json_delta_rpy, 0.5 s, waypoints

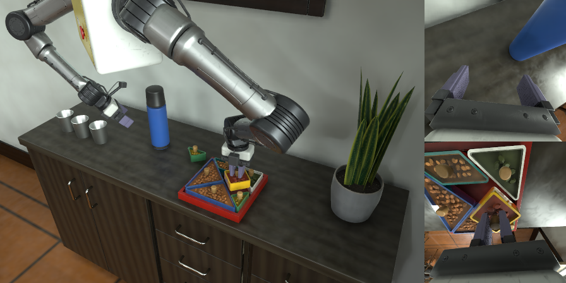R 281 -219 958, 0 0 -100, 67 -74 0, 18. L 27 278 973, 64 0 -77, 0 -100 0, 94. Base. Camera -176 -1041 1719, 34 75 -56, 91 -42 -2

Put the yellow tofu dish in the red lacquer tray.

{"right": {"position": {"x": 2.0, "y": -1.0, "z": -24.5}, "rotation": {"roll": 0.0, "pitch": 0.0, "yaw": 0.5}, "grip": 0.00}, "left": {"position": {"x": 0.0, "y": 0.0, "z": 0.3}}, "base": {"forward": 0.0, "left": 0.1, "turn_left": 0.0}}
